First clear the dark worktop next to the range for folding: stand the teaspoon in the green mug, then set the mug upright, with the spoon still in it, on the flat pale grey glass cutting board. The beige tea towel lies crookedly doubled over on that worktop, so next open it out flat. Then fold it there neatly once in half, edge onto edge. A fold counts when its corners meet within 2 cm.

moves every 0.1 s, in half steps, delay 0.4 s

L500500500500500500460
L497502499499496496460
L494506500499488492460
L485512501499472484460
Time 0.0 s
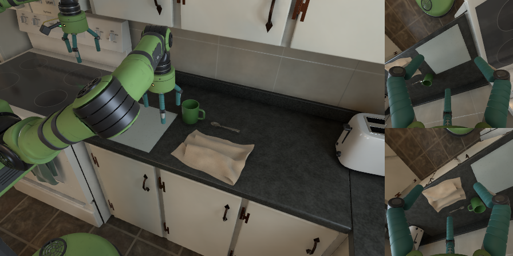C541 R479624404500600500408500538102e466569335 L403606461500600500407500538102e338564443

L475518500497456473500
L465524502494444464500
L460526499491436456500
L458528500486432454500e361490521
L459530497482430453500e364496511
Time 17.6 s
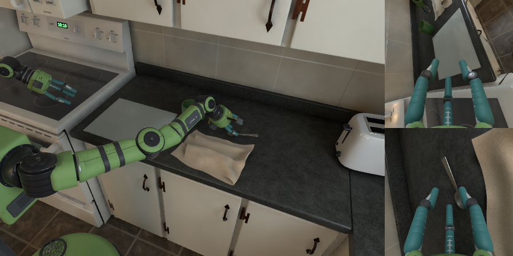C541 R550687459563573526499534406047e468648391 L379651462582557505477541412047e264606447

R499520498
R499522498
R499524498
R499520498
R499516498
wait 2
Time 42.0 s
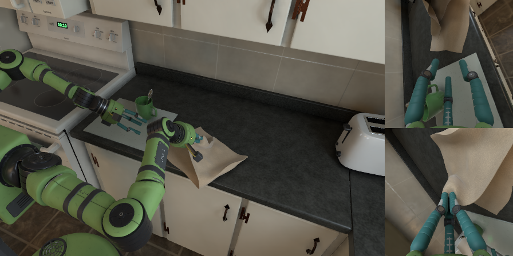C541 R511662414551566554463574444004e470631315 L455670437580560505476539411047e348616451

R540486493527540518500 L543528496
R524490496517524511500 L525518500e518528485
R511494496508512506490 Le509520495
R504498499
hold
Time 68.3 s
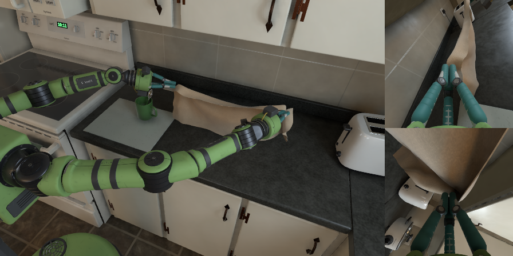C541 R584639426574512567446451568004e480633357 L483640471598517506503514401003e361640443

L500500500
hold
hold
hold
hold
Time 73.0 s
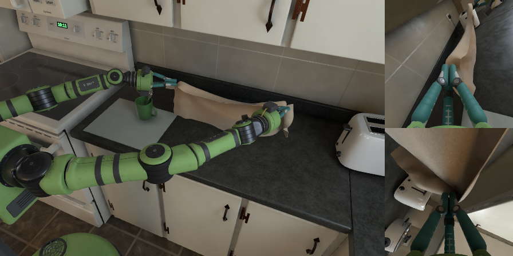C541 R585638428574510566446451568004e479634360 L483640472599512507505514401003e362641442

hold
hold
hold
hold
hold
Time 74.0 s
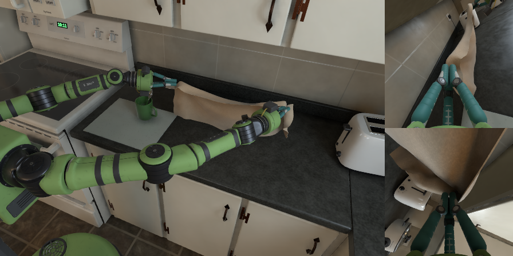C541 R585638428574510566446451568004e479634360 L483640472599512507505514401003e362641442

hold
hold
hold
hold
hold
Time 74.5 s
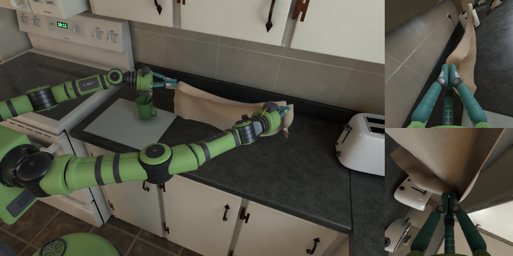C541 R585638428574510566446451568004e479634360 L483640472599512507505514401003e362641442

hold
hold
hold
hold
R498510494 L498506494499500504500
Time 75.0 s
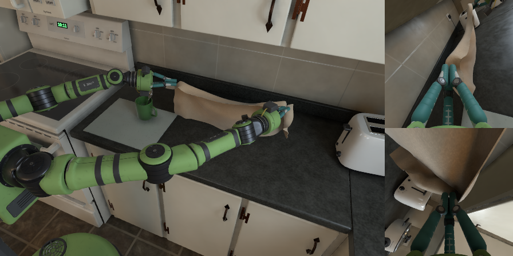C541 R585638428574510566446451568004e479634360 L483640472599512507505514401003e362641442

R495524485 L496512489499500511500
R490548470499500503500 L493524479498500524500
R486566452 L490536470497500535500
R480582437496496506500 L485550457498500543500
R478588423494496506500 L482562447499500547500
R477588415493494509500 L478574436504498547500
R476586413491492510500 L474584424506498547500
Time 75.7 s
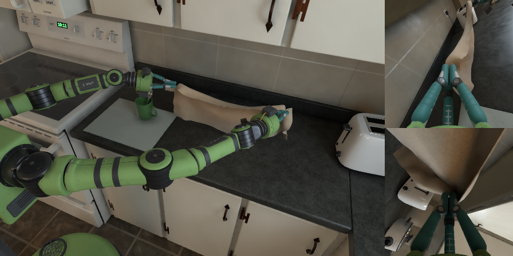C541 R583644425574511566446451568004e480636353 L482643470597522506503513401003e361638444

R478582412491490510500 L471590417510498541500
R479580414489490510500 L472594414511498537500
R482576417489492510500 L474592414512500530500
R483572419489492510500 L477590415514500523500
R482566424489492510500 L478584419516500516500
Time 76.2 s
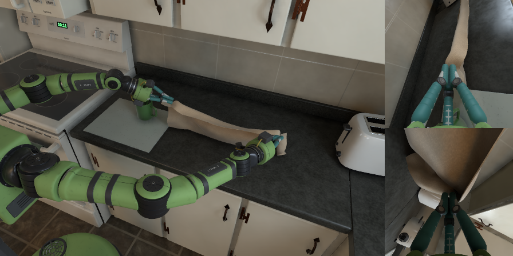C541 R579662409571518568446451569004e478641336 L478657457586550508500516401003e360631445

R483562426489492510500 L480578424518500509500
R484558429489492510500 L481574428518500502500
R487556431489492510500 L482570430516502499500
R486554435489492510500 L483564434518502496500
R488550441491492510500 L485558439517502494500
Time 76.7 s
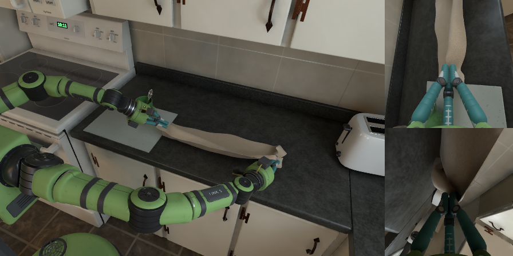C541 R575676393565528571445453569004e476640328 L474674440578561514497526404003e361628443

R490540446492494507500 L490550446515502495500
R491534456492496507500 L491544456513500494500
R493526467493496505500 L493534468509500495500
R496518476495498504500 L495524479507500495500
hold
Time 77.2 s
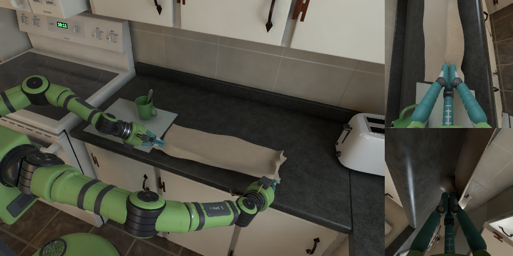C541 R573686381559537572445454569004e475640326 L471687428579558520496537407003e363633441

hold
hold
hold
hold
hold
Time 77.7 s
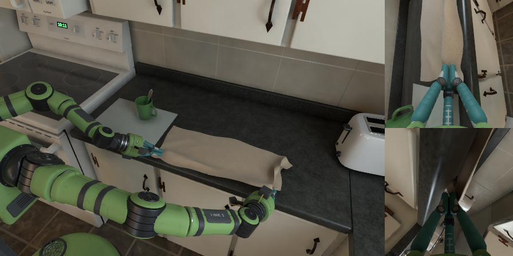C541 R572689376557541571445455570004e475640326 L470691423581554523498542409003e365637440

R500500500500500500522 L500500500500500500540
L500500500500500500540
L500500500500500500540
L500500500500500500540
L500500500500500500540
L500500500500500500540
L500500500500500500540
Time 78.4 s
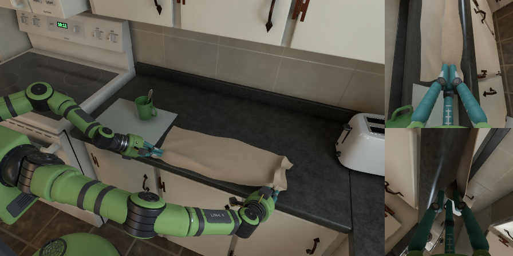C541 R572689376557541571445455570026e475640326 L470691423581554523497542409003e365637440

hold
hold
hold
hold
hold
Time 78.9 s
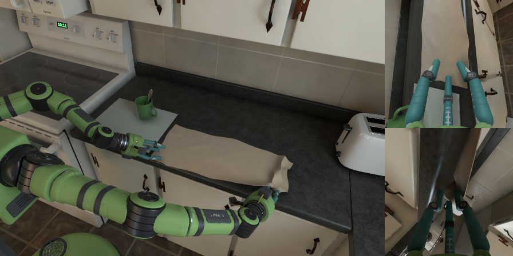C541 R572689376557540571445455570026e475640326 L470691423581554523498542409044e364637440

hold
hold
R503504501
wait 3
R498504494500500500520 L502500499
R491504486 L502492499
R479500471 L500478500
R469494458 L499464498499502503500
R469472458497498499500 L499454498499508504500
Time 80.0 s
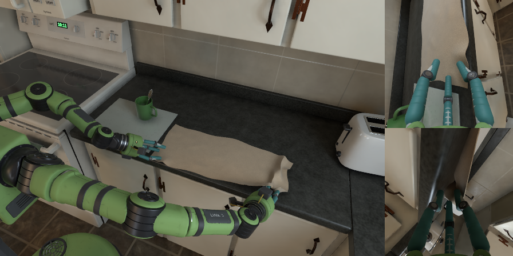C541 R572689376557540571445455570027e475640326 L470691423581554523498542409044e364637440

R476452466492498496500 L500456500499514509500
R490444482478492484500 L501462502498524511500
R501446496459484472500 L503470503496530514500
R513460506433472453500 L504476501498528513500
R519474512411462440500 L504482499499522509500
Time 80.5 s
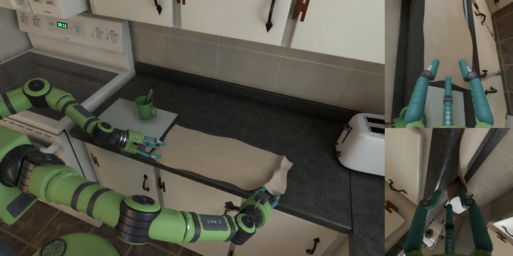C541 R567686370557541571444456570045e472634318 L470685423580556520494541409046e363632441

R525484517396452432500 L502488499499514504500
R527490518389446430500e513474538
R529494517385440432500e516478545 L501498502
R529498517383436437500e518484551
R529502517383432443500e519486561
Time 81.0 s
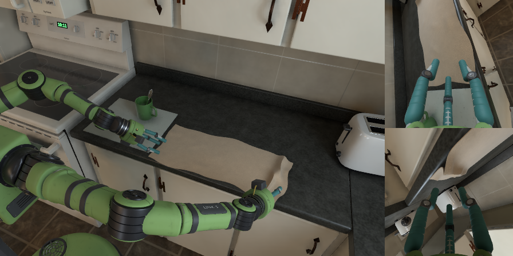C541 R569679370559553561425507566046e471626319 L470680423578562506476539411046e362625441

R529506515381430448500e518488566
R529508515382428454500
R527510516383428462500
R527512516385428468500
R525514517390430475500
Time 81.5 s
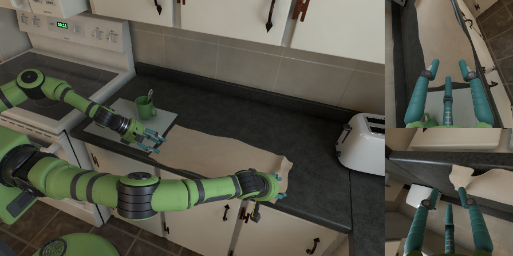C541 R575678374563567539428569497046e475622329 L470680423578562505475539411046e362625441

R520514516407442481500
R513512513430456488500
R507508508456472494500
hold
R503502501
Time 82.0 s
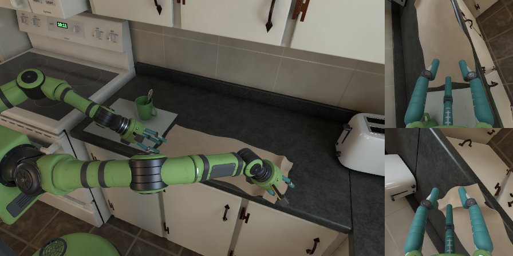C541 R580680377566574515463549421046e478622345 L470680423578562505475539411046e362625441

R502502499497498499500
hold
R500500500
hold
hold
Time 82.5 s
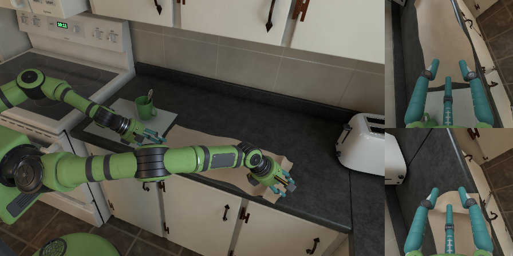C541 R581681378566574509475533409046e479623350 L470680423578562505475539411046e362625441

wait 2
R500498500e499506498 L500498500e499500498
Re497512499 Le499504496
Re497518497 Le497508497
Re497524497 Le495514498
Re497528497 Le495518498
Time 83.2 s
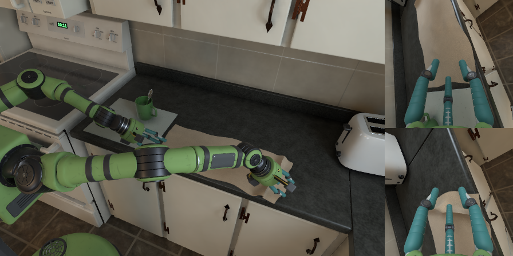C541 R581681378567574509475533409046e478623350 L470680423578562505475539411046e362625441

Re496532499 Le495524498
Re496534499 Le493526498
Re496534501 Le495528498
R500500500e496534501 L500500500e495528498
Re497532503 Le495526498
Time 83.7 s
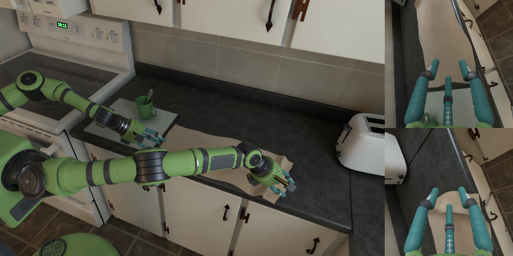C541 R581681378567574509475533409046e478628350 L470680423578562505475539411046e361628441

Re497528503 Le497522497
R500502500
Re499514503 L500502500e499512498
L500502500
hold
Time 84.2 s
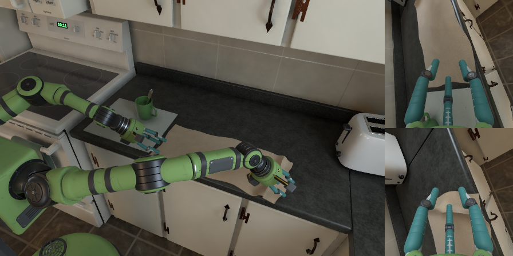C541 R581681378567574509475533409046e477634350 L470680423578562505475539411046e360633440

hold
hold
R502504506500502500500
R505510515501504497500
R510520528501508496500
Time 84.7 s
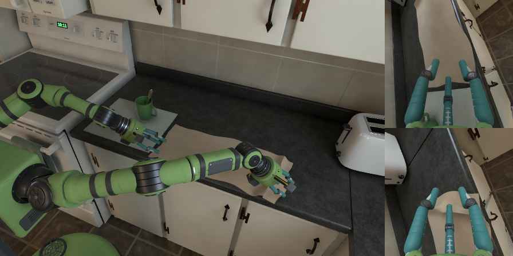C541 R581681378567574509475533409046e477636350 L470680423578562505475539411046e359635440

R514532540500510494500
R512538542500510494500
R511540537501508496500
R508538523
R506532513501502497500
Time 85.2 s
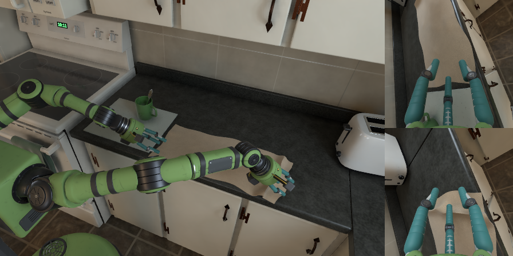C541 R582683381568573506472534410046e477637355 L470680423578562505475539411046e359635440

R510524503501502496500
R513516500499500492500
R522510497501500485500
R531508491502500480500
R538506489502500476500
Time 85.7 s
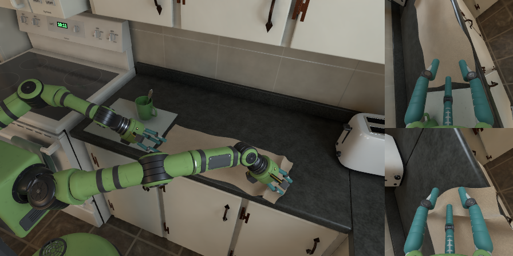C541 R584690386570571504470535411046e478643361 L470680423578562505475539411046e359635440

R538502487502500476500
R530492488502500480500
R519480487500498487500
R500470483500496500500
R484462478498494513500
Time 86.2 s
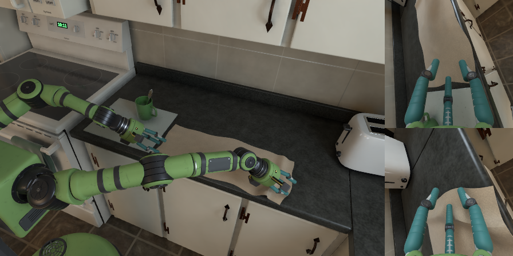C541 R589690385579561505475539412045e478645362 L470680423578562505475539411046e359635440

R468460469496492527500
R459464468497492533500
R462472469497492533500
R469482477498492526500
R480490486
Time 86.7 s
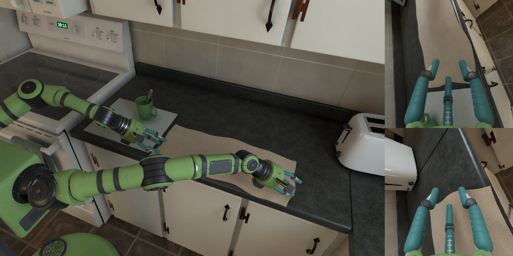C541 R589685381578562506476538411046e478642358 L470680423578562505475539411046e359635440

R489496493
hold
hold
hold
hold
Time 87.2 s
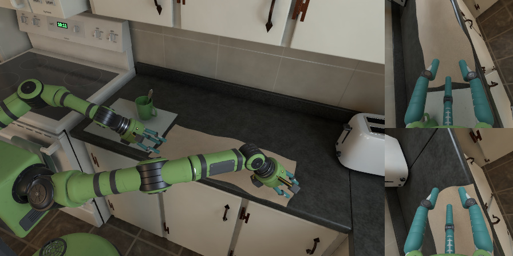C541 R584681377567574509475533409046e478640354 L470680423578562505475539411046e359635440

hold
hold
R500498500
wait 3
R498508501 L500510500
R498518501 L499520498
R498536501 L501538497
R500546500 L501550497
R500548500 L501552497
R500544500 L501544497
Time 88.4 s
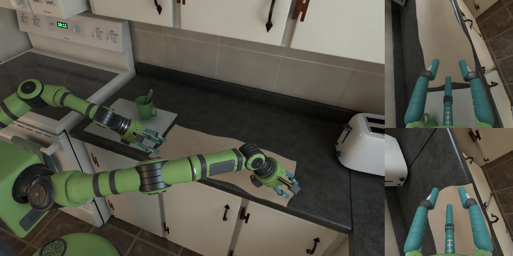C541 R583681377567574508475533409046e478639353 L470680423578562505475539411046e360635440

R500532500 L500532500
R499522498 L500522500
hold
L500510500499500503500
R500510500499500503500
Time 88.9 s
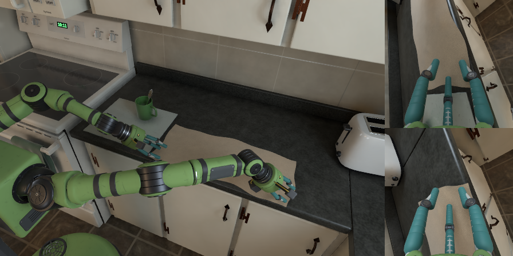C541 R583689377567574508475533409046e478641352 L471689423578562505475539411046e361639440

hold
hold
hold
R502512499499500503490 L501510504501500502490
R502516499499500503490 L501514504501500502490
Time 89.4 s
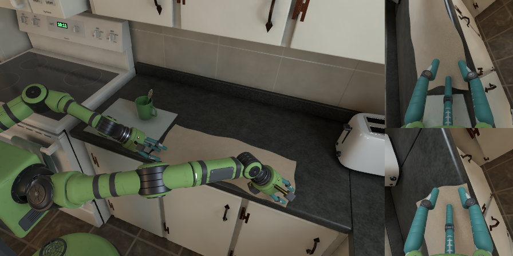C541 R583690377567573509475534409046e478642352 L470690423578562505475538411046e361640441

R502514499501500502490 L501514504501500502490
R502514499501500502490 L504512501501500502490
hold
L504508501
hold
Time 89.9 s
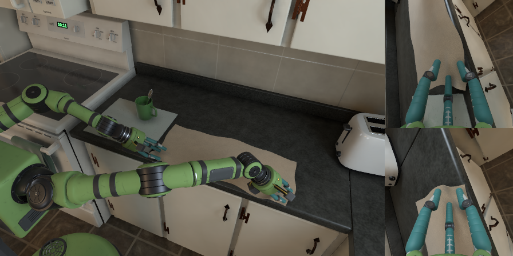C541 R583691377567574509475533409035e478642353 L470691423578562504474538411036e361640441

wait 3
R502510499498500501490 L503506501501498502490
R502510499499500503490 L503506501501498502490
R502508499499500503490 L503506501501500502490
R502506499501500502493 L503504501500500500492
R500506500500500500493 L501504502500500500492
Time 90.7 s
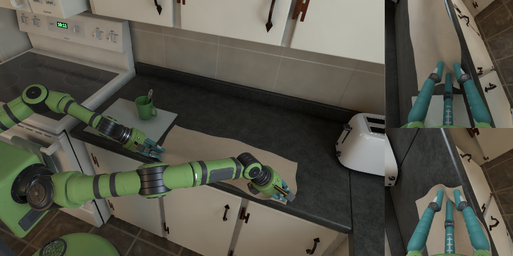C541 R583691377567574509475534409025e478642352 L470691423578562505474539411026e361640441

R502502499500500500495
L500500500500500500495
hold
hold
R500502500
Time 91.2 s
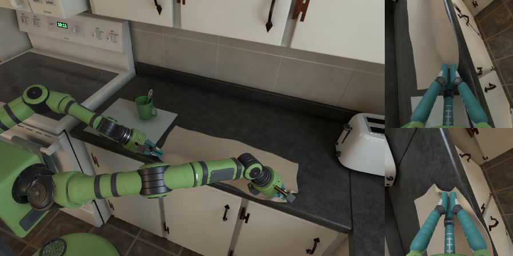C541 R583692377567574509475533409005e478642352 L471692423578563505475538411006e361641440

hold
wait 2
R494492502 L493490505
R486478507 L484476508501500502500
R469454515 L467452516499500504500
R455432522 L452430521500500506500
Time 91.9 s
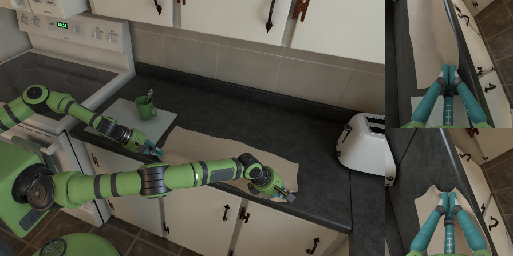C541 R583692377566574509475533409005e478642352 L471692423578563505475538411004e361641440

R445414523 L441412527499500509500
R440404521 L437402526499500509500
R441398514e463424466 L442394516499500509500e446436515
R449394505 L449388505e451436504
R461388490 L460380488
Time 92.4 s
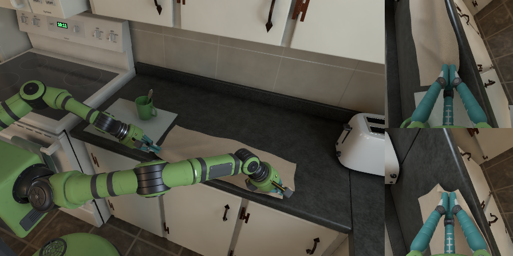C541 R578685380566574509475533409004e475632348 L466685425576564505474538411003e355634444

R469382477 L469378473
R475384464 L474384456501502502500
R477392451 L474396443
R471414434 L469426424
R466442421 L466458412
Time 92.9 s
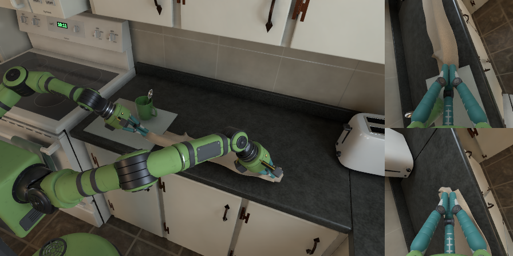C541 R568664381567574508475533409004e468619342 L455663427574568505473536411003e346622445

R465484417 L468502420
R471520428 L476536443
R484550461 L492556484
R503564501 L511562526
R519558542 L527552567
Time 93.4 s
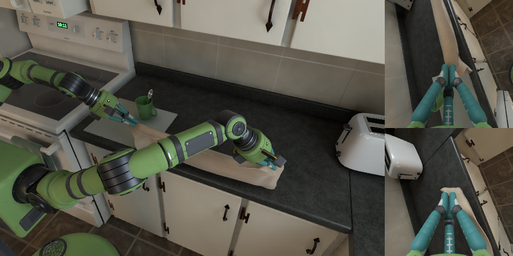C541 R563646370567574509475533409004e462613332 L450647414573568505472536411003e344613439

R530546574 L538538593
R539532594 L544528608
R542524602501500497500 L542524610
R544524603 L542522610
R543524601502500495500 L541522606
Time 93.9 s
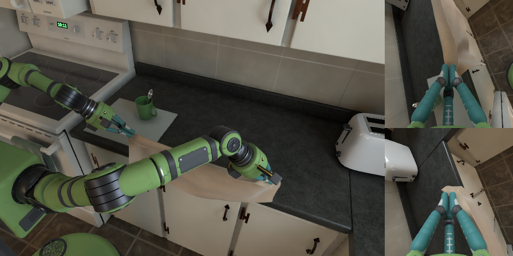C541 R561655366566574508475533409004e463615330 L450656415573568505472536411003e345617442

R543526599502500493500 L543522606
R540528598 L542524602
R535534589500498494500 L537528595
R531538578500498494500 L533532584
R524536557 L523534562
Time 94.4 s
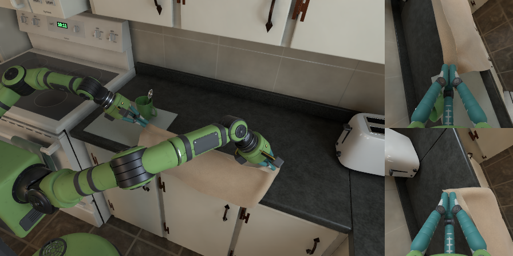C541 R570660386567574508475533409004e470621350 L458661436573568504471536411003e349628447

R517532536 L516528541
R509520520501500497500 L507520521
hold
hold
hold
